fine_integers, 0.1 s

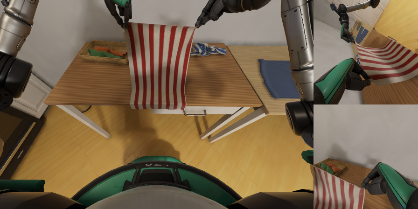R 599 -160 1132, 17 57 -80, 98 0 21, 0, tips 7 46 122, 18 41 122, 6 45 63, -10 43 56, -22 42 51. L 601 123 1126, 34 0 -94, 4 100 2, 0, tips 14 -38 126, 17 -51 125, 7 -45 63, -10 -43 56, -22 -41 51. Base. Head 0 52. Camera 117 0 1306, 53 0 -85, 0 -100 0
59911,-16010,113246,-18742,-20002,-8113,0,731,4592,12239,1836,4116,12206,625,4537,6277,-985,4305,5604,-2166,4174,5111,60113,12333,112563,543,27920,143,0,1390,-3765,12567,1663,-5105,12550,668,-4467,6298,-1014,-4260,5587,-2181,-4149,5100,0,0,0,-11,9063

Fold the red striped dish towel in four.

60536,-16018,111063,-18739,-20057,-8217,0,1627,5945,11748,2090,2999,11644,627,4539,6269,-992,4315,5564,-2199,4173,5143,60791,12371,110535,463,27824,163,34,1659,-6121,11683,2056,-3151,11756,669,-4446,6305,-1032,-4282,5558,-2137,-4150,5098,-10,2,0,4,9052
